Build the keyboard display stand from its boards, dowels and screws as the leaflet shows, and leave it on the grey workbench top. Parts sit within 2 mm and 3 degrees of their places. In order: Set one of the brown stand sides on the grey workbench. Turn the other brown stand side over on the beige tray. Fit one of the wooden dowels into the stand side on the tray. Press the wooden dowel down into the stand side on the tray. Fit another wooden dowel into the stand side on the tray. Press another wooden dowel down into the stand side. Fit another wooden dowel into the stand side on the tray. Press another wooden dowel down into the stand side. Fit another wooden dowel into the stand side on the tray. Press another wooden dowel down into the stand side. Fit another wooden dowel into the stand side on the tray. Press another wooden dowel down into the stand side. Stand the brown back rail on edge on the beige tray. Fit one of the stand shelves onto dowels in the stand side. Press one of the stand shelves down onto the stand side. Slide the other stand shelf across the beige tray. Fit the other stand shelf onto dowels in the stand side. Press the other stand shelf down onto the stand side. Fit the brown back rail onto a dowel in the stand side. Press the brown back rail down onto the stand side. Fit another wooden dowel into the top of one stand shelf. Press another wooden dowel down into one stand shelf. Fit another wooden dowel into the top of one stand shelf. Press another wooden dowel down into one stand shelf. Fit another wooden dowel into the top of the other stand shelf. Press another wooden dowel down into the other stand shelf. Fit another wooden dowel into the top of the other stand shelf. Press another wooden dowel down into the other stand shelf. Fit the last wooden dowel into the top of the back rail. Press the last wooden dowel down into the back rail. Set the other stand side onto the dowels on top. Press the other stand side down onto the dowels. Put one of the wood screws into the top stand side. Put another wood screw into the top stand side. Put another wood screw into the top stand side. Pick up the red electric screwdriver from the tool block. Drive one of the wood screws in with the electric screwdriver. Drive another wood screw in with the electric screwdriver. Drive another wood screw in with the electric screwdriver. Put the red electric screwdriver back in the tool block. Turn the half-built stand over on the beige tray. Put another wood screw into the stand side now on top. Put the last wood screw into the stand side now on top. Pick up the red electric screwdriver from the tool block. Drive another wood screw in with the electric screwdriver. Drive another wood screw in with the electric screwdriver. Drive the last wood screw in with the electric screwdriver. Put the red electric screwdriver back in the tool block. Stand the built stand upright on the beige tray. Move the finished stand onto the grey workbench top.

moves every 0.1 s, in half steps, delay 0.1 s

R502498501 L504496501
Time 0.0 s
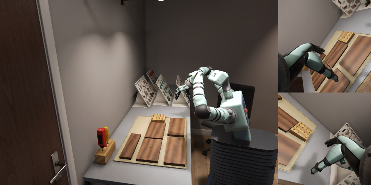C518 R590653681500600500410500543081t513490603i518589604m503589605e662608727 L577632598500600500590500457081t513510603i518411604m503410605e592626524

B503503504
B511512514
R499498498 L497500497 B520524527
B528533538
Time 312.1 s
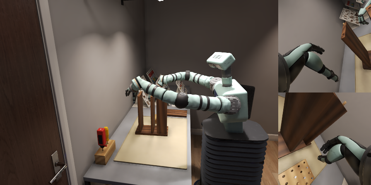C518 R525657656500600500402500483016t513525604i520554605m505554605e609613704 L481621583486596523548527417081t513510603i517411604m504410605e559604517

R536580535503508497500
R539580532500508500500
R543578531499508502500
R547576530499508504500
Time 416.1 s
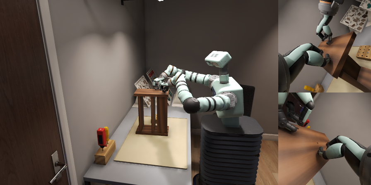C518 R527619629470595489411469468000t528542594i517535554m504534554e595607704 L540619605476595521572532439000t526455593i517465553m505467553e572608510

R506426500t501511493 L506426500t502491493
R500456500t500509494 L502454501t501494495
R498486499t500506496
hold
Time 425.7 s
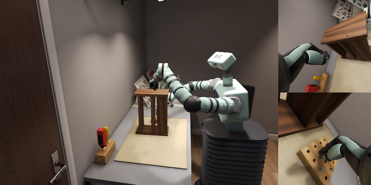C518 R539695662500600500400500494000t513533605i519540605m505543605e621640710 L521607572496600504562506422000t529446586i517465553m505467553e569602496

R502492501
R502484501
R500470500
R502458499500498500500
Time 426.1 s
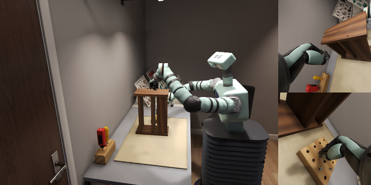C518 R539694662500600500400500494000t513534605i519538604m505543606e621639710 L521607572496600504562506422000t529446586i517465553m505467553e569602496

R502454499t501504499
R499448498i500501501
R485430496507496498500m500497499
R469408493511492497500t501504499
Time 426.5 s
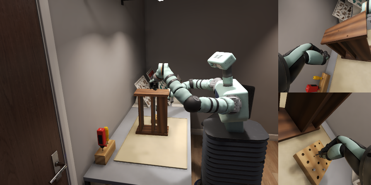C518 R538683662500600501400500493000t512535605i519539605m505543605e619631710 L521607572496600504562506422000t529446586i517465553m505467553e569602496

R462400487513490498500
R461400483511490499500
R461398483510492503500
R461398483507492506500
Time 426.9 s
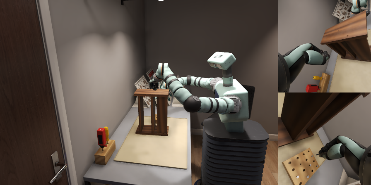C518 R531664660501600509401502487000t512536604i519540605m505542606e612623706 L521608572497600504562506422000t529446586i517465553m505467553e569602496

R462400481507494506500
R463402477507494506500
R462402474504494507500
R460404472502494509500
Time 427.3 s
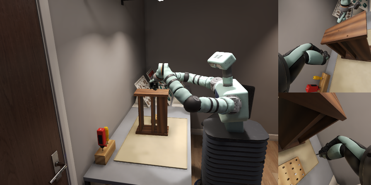C518 R520639655496599515402499481000t512536604i520540605m505542606e601611697 L521607572496600504562506422000t529446586i517465553m505467553e569602496

R459404467502494509500
R460406466500494508500
R462410460498496508500
R461414453496496507500
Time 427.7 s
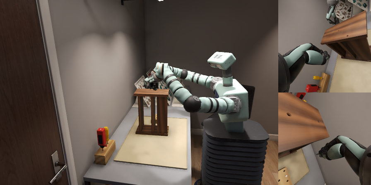C518 R510619648490599514403494476000t512536604i520540605m505542606e594602684 L521607572496600504562506422000t529446586i517465553m505467553e569602496

R460422443493496504500
R460436430489498503500
R468466418484502497500
R476498416481502493500
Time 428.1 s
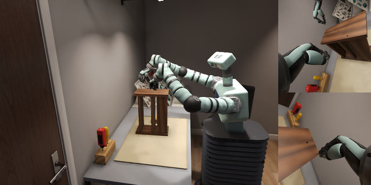C518 R501604634490599506404491475000t512536604i519540605m505542605e587594663 L521607571496600504562506422000t529446586i517465553m505467553e569602496

R488522447487502496500
R499532483
R505522504
hold
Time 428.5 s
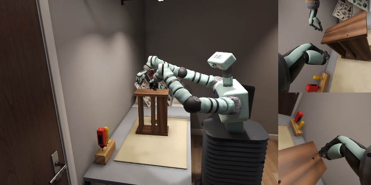C518 R498609623493600499403493477000t512536604i519540605m505542605e585596659 L521608571497600505562506422000t529446586i517465553m505467553e569602496

hold
hold
hold
hold
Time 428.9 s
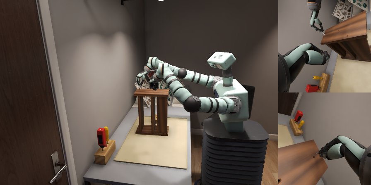C518 R499609624493600499403493477000t512536604i519540605m505542605e585596659 L521607571496600504562506422000t529446586i517465553m505467553e569602496

hold
R505498504
hold
hold
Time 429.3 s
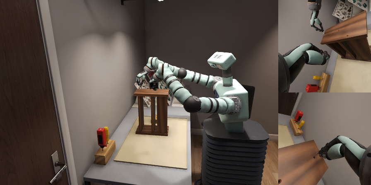C518 R499609624493600499403493477000t512536604i519540605m505542605e585597660 L521608571497600504562506422000t529446586i517465553m505467553e569602496

hold
R507500504
R508504507
R508504509
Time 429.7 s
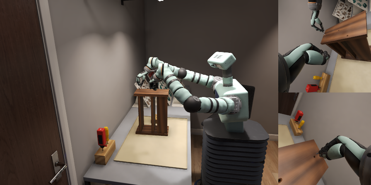C518 R499610624493600499403493477000t512536604i519540605m505542605e586597660 L521607571496600504562506422000t529446586i517465553m505467553e569602496

R508504507
R508504507
R508504507
hold
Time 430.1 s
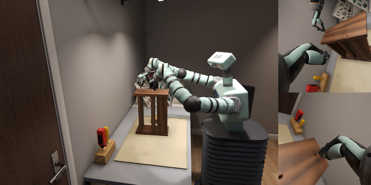C518 R500611625492600499403492477000t512536604i519540605m505542605e586598663 L521607571497600504562506422000t529446586i517465553m505467553e569602496

hold
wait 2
R504498501
R504500501
R506504502
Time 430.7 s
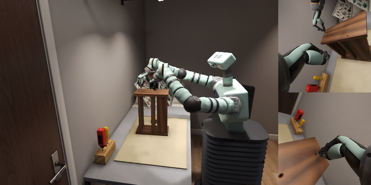C518 R500612626493600499403493477000t512536604i519540605m505542605e586599664 L521607571496600504562506422000t529446586i517465553m505467553e569602496

R503506503
R502506501
R502506499
R501506498
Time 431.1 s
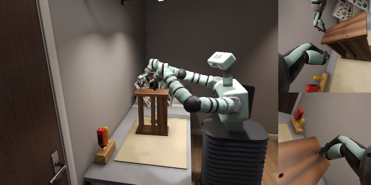C518 R500613626493600499403493477000t512536604i519540605m505542605e586600665 L521607571496600504562506422000t529446586i517465553m505467553e569602496

R499506496
R499508496
R501508498i500499500
Rt501499500i501503501m500502500
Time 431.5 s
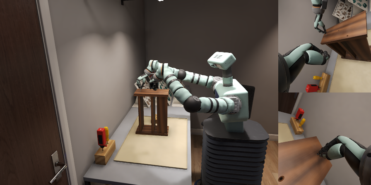C518 R499616625493600499403493477000t512536604i520540605m505542605e585601664 L521607571496600504562506422000t529446586i517465553m505467553e569602496

Rt501492500i501509501m500509500
Rt501488500i500512500m500513500
Rt501489500m500513500
Ri500515499m500509500
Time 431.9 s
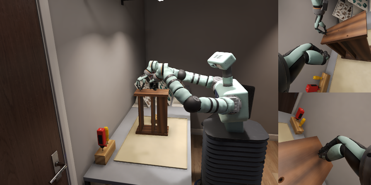C518 R499616624493600499403493477005t513530604i520547607m505549605e585601664 L521607571496600504562506422000t529446586i517465553m505467553e569602496

Ri500507499m500503500
R504498501i500502500
Rm500499500
hold
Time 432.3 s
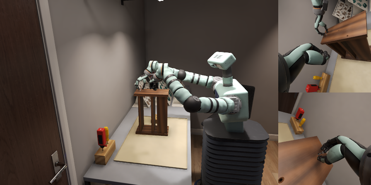C518 R499616624493600499403493477020t513524604i520556606m505556605e585601664 L521607571496600504562506422000t529446586i517465553m505467553e569602496

R504494501
R504486501
R504478501
R504474501
R504474501
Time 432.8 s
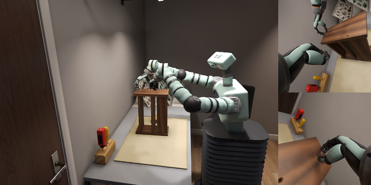C518 R499613624493600499403493477020t513523604i520556606m505556605e585599662 L521607571496600504562506422000t529446586i517465553m505467553e569602496

R506482502
hold
hold
hold
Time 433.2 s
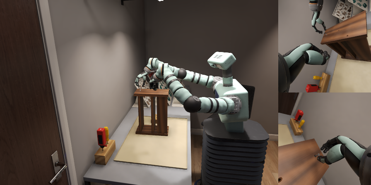C518 R499611624493600499403493477020t513523604i520556606m505556605e585598661 L521607571496600504562506422000t529446586i517465553m505467553e569602496

R517498542510500501500e510498532
R531502582520498504500
R537518594517500505500
R538536590512502503500
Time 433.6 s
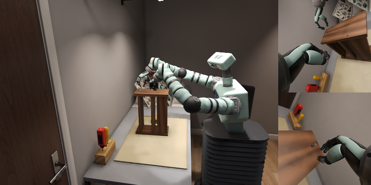C518 R503613638490599509403492476020t513523604i520556606m505556605e589600675 L521607571496600505562506422000t529446586i517465553m505467553e569602496

R536556577508502500500
R534570562502504499500
R531580551499506498500
R530586542495506496500
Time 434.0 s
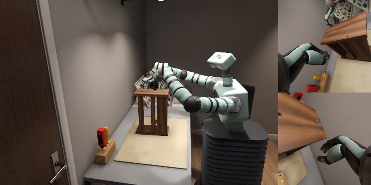C518 R510626652489599512403492478020t513523604i520556606m505556605e595606688 L521607572496600504562506422000t529446586i517465553m505467553e569602496

R528592533493506496500
R528594527493506496500
R525594522491506495500
R524594519491506495500
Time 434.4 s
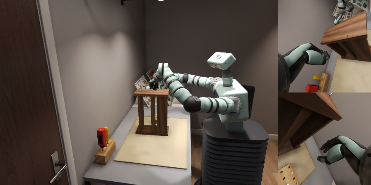C518 R515647659492599508402494483020t513523604i520556606m505556605e602617698 L521607572496600504562506422000t529446586i517465553m505467553e569602496

R524596517491508495500
R523596515491508495500
R523596515493506496500
R523596515495506494500
